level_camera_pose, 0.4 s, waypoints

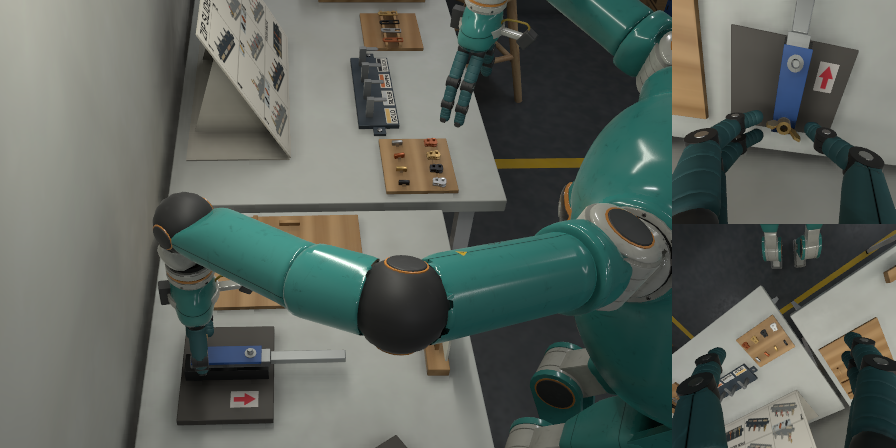R 232 730 1063, 0 100 0, -47 0 -88, 126, tips 0 -75 146, 12 74 147, -12 74 147. L -156 901 687, 0 100 0, 17 0 -99, 45, tips 0 31 145, 12 -31 146, -12 -31 146. Camera 971, 2 69 72, 100 -3 0
R558682516500600500453500412126t500500500i500500500m500500500 L461725422500600500517500401045t500500500i500500500m500500500

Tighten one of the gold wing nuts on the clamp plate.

L461725422500600500561500421046t500501500m500499500
